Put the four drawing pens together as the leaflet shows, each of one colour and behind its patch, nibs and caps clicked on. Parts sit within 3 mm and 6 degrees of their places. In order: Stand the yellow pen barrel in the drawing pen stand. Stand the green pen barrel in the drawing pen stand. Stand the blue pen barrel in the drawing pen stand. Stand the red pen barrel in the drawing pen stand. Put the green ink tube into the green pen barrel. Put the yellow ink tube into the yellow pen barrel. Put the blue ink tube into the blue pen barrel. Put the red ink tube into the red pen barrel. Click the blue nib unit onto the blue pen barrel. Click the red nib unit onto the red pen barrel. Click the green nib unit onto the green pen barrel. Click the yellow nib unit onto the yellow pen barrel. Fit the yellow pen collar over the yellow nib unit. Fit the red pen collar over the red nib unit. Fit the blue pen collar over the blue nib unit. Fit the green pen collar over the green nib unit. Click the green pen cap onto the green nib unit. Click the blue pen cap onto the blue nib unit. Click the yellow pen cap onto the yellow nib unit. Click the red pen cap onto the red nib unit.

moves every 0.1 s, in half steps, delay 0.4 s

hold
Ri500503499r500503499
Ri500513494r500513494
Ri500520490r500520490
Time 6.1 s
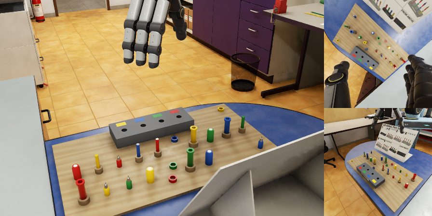C529 R500555424500600500450500413152t500408676i530590678m500590678r470590678e570423357

Ri500527483r500527483
Ri500521485r500521485
Ri500513489r500513489
Ri500507494r500507494
hold
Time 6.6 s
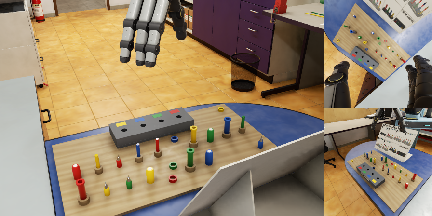C529 R500555424500600500450500413152t500408676i530606671m500590678r470606671e570423357

hold
R503504501500504500500t500502501m500497501
R504510503500512500500t500507503i500496504m500488504r500496504
R507520505500524500500t500503500i500500501m500497500r500500501
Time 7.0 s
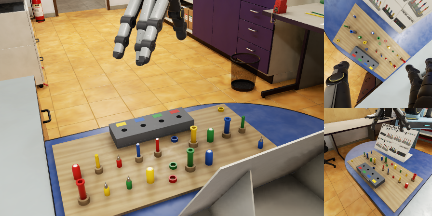C529 R500555424500600500450500413152t500407676i530625657m500590678r470625657e570423357

R510528506500532500500t500503499m500499498
R512532507500538500500t500501498m500501497
R513532509500538500500t500502499i500501499m500498499
R514534511500538500500t500504500m500496500
R513534509500538500500t500505500m500495500
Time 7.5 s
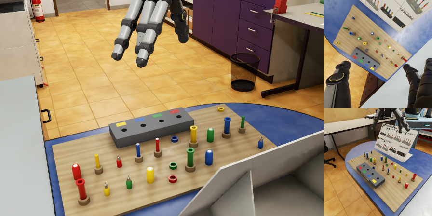C529 R501557425500600500443500418148t500412678i530624658m500583681r470624658e570423358

R515532508500540500500t500507500m500495500
R513532509502540499500t500508500m500495500
R513534509500538500500t500509500m500495500
R511534508500538500500t500507500m500495500
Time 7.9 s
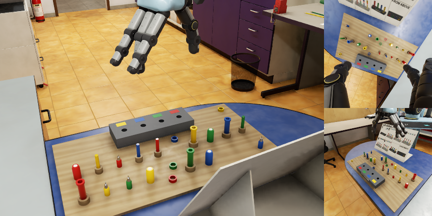C529 R503563427500600500423500436145t500414676i530623658m500582678r470624658e568425360

R512532507500538500500t500507499m500495500
R511532508502538499500t500506499m500495500
R513534509502538499500t500506499m500493500
R513534509500538500500t500506500m500495500
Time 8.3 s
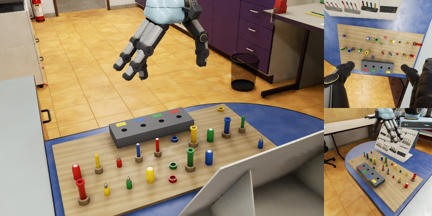C529 R506570428500600500408500460128t500424677i530623658m500575678r470624658e565426363

R512528507501534502500t500506500m500495500
R508520507501526502500t500499500m500495500
R504512505500516500500t500500499m500495500
Rt500501500
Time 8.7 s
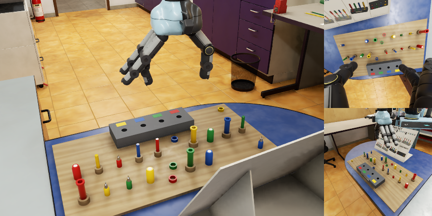C529 R508576430500600500401500483116t500431676i530623658m500570678r470624658e562428366

Rt500503500
Rt500505501i500500499m500491500r500499500
Rt500512501i500497503m500480500r500497503
R500502500500502500500t500502500i500502498m500499500r500502498
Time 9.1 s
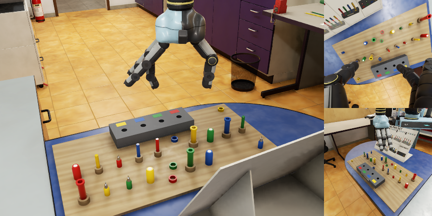C529 R510582432500600500400500506105t500434676i530623658m500562678r470624658e560430368

R503508501500508500500t500500499i500505496m500506500
R506516504500518500500t500501500m500506500
R510526506500528500500t500503500
R511532508500536500500t500501500m500498500
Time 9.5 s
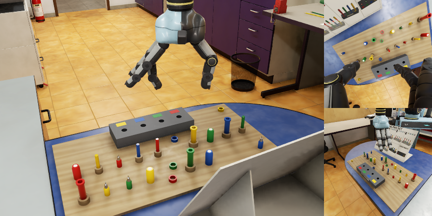C529 R510582432500600500400500507090t500439676i530620661m500553678r470620661e560430368

R513534509502538499500t500503500m500496500
R513534509502538499500t500504500m500495500
R513536509500538500500m500495500
R515538508500540500500t500505500m500495500
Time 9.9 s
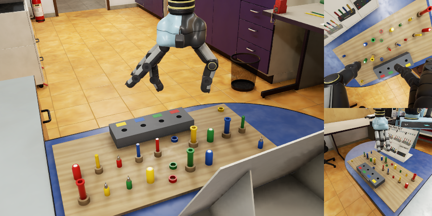C529 R511585432500600500402500518091t500441676i530624658m500556678r470624657e558431369

R513538509500540500500t500504500m500495500
R512534507500538500500t500506500m500495500
R512534507500538500500t500508500m500495500
R513534509502538499500t500510500m500495500
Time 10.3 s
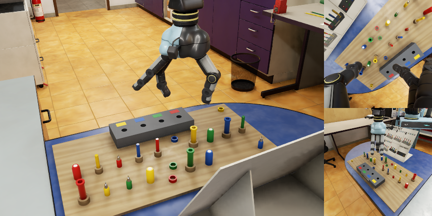C529 R513591434500600500409500541085t500444676i530623658m500552678r470625657e554434372

R514536507502538499500t500511500m500495500
R514536507501538502500t500505500m500494500
R515536508501538502500t500505500m500495500
R515532508500538500500t500505500m500495500
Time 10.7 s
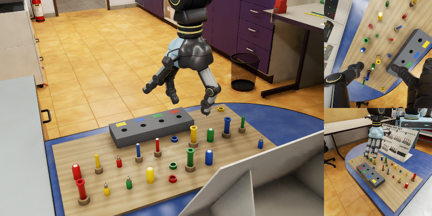C529 R517599436500600499426501567072t500450676i530623658m500546678r470625657e550438375

R510526506500530500500t500506500m500495500
R507520505500522500500t500506500m500494500
Rt500502499m500497499
Rt500510498i500499500m500486497r500496503
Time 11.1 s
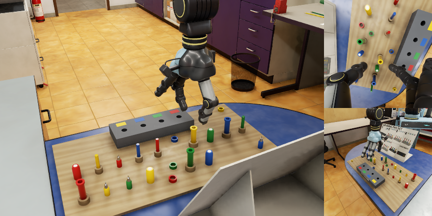C529 R519606438500600500445500583058t500458676i530623658m500540678r470625657e546442379

R498498501502500499500t500502500i500502498m500498500r500501500
Rt500506499i500501499m500492499r500499501
R500500500t500497500m500505501r500502498
Ri500505496m500504501r500501499
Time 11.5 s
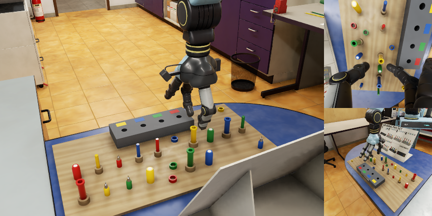C529 R521611439500600499462501593046t500465676i530623658m500534678r470625657e544445381

Rt500497501
R499502503t500499500i500503497m500500501
R497508508t500504499i500499500m500493498r500499502
R494516512t500501500i500500499m500498500r500501500
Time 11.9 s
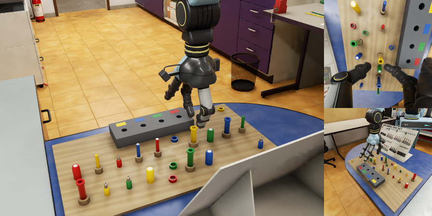C529 R521611439500600500463500593034t500469675i530621661m500527677r470623658e543445381

R493526512t500501500i500501499m500498499
R494532510t500506499i500498502m500490498r500496503
R497536504t500500501i500501500m500500501r500499500
R500538500m500501501r500502498
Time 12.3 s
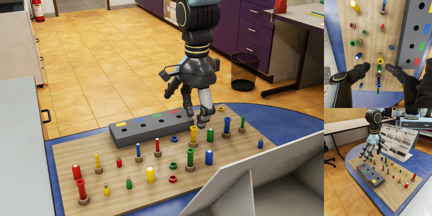C529 R521612440500600500462500593039t500467675i530624658m500529678r470624657e543445381

R499538498t500504499i500498501m500496499r500504496
R498532501t500502500i500499500m500501500r500506495
R497522499m500498500
R498512501t500501501i500503498m500503501
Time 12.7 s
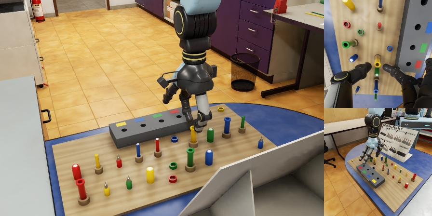C529 R520618442500600500463500593029t500471675i530624658m500523677r470619662e541450385

hold
R500502500
Ri500499501
hold
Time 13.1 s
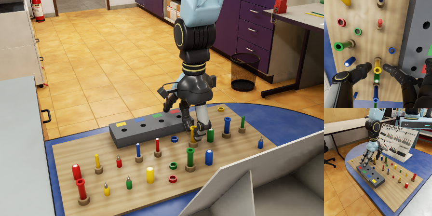C529 R520624442500600500463500593029t500472675i530623658m500524677r470622659e539454389

Rt500501500
R502500499t500504500m500497500
R504500500t500503499i500499501m500496499r500499500
R504500500t500506498i500497503m500491497r500497503
Rt500503500i500500499m500499500r500501499
R502500499t500504500i500501499m500498501
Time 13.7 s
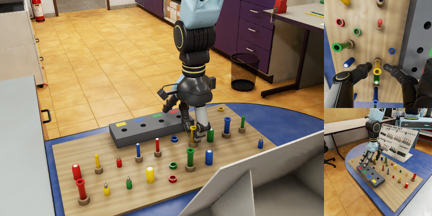C529 R519625442500600500462500593029t500472676i530625657m500525678r470625657e539455389

Rt500503501m500499502
Rt500504501m500497501
Rt500504500m500496500
Rt500505500m500495500
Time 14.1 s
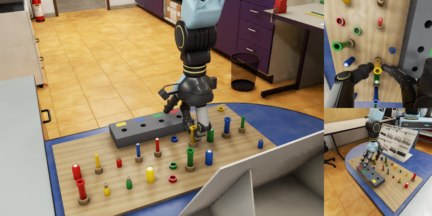C529 R520625442500600500462500593018t500477675i530623659m500519676r470622660e540455389

Rt500501499m500498499
Rt500505498i500497502m500492497r500497503
Rt500509496i500493506m500485493r500493506
Rt500511496i500493506m500483493r500493506
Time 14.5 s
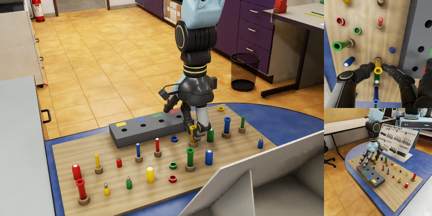C529 R520625442500600500462500593014t500480676i530625657m500518678r470625657e540455389

Ri500492506r500492506
Rt500511496i500492506r500492506
Ri500492506r500492506
Ri500492505r500492505
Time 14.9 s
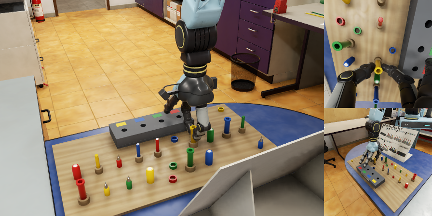C529 R520625442500600500462500593011t500482676i530622659m500516678r470622659e540455389

Ri500492505m500483493r500492505
Ri500492505r500493504
R500496500i500492505r500493504
R500488500
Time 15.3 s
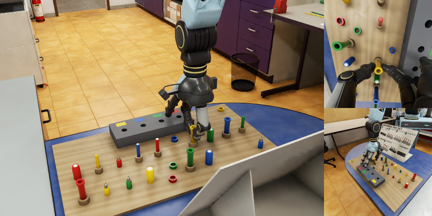C529 R520625442500600500462500593010t500483675i530613666m500516677r470613666e540455389

R500474500r500495502
R500460500
R496446502r500496502
R486434502r500496502
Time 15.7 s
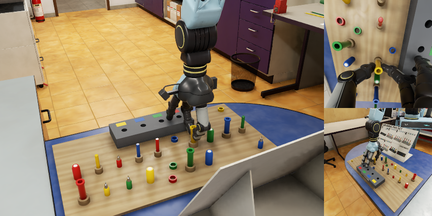C529 R520625442500600500463500593010t500483675i530602673m500516677r470603673e540454389

R469432504
R442452508
R422478513
R412496515
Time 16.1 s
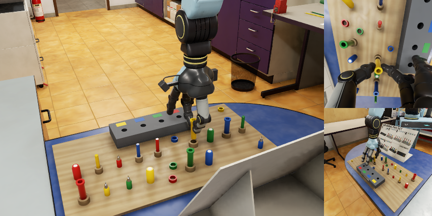C529 R520618442500600500463500593010t500483675i530599675m500516677r470598675e541450385

R412498515
R410496516
R408498517
R408498517
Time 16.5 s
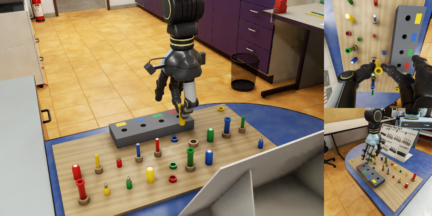C529 R512608443500600500462500593010t500483675i530599675m500516677r470595676e538446379

R410498516
R415496516
R422500513
R445512511
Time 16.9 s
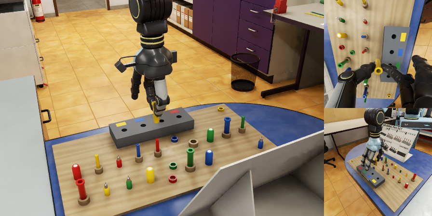C529 R491607447501600500463501593010t500483675i530599675m500516677r470595677e529452379

R468526507
R488528503
R496520502
R500508500
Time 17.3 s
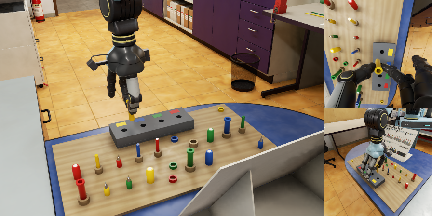C529 R476607450501600500463501593010t500483675i530599675m500516677r470595677e520459379

hold
hold
hold
hold
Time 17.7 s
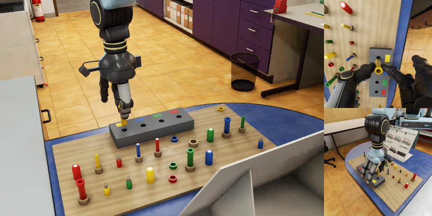C529 R470612451501600500463501593010t500483675i530599675m500516677r470595677e517464381

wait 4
R500502500501500502500
R499508498504500503500
R499512498506500504500
R496512497508500503500
R499510498
R500510500
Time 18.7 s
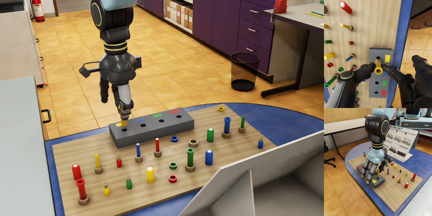C529 R470612451500600500462500593010t500483675i530599675m500516677r470595677e517464381

R500512500
R500512500
R499512498
R502512499
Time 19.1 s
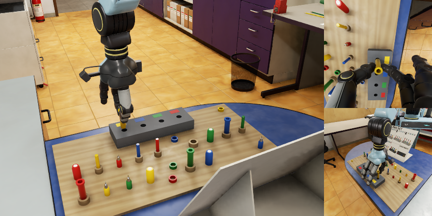C529 R469614451498600504463495593010t500483675i530599675m500516677r470595677e517463380

R500512500
R500512500
R500512500
R500512500
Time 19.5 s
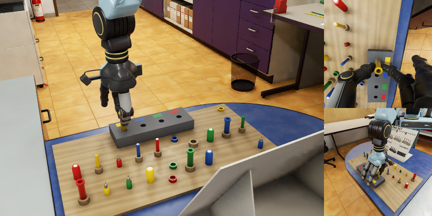C529 R469617451498600504463495593010t500483675i530599675m500516677r470595677e516465381

R500512500
R500512500
R500512500
R500510500
